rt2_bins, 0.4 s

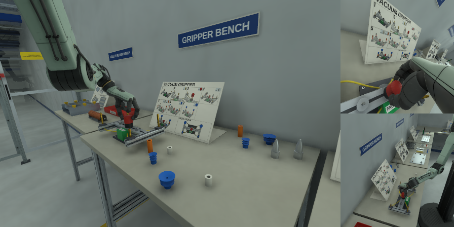R 598 157 969, -1 0 -100, 22 -98 0, 43, tips 19 24 149, 31 86 150, 7 85 150, -13 51 68. Base. Camera -126 -319 1193, 92 31 -26, 30 -95 -7

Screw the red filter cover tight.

0 128 128 128 128 127 227 142 128 125 128 128 130 128 128 131 128 128 126 136 128 128 128
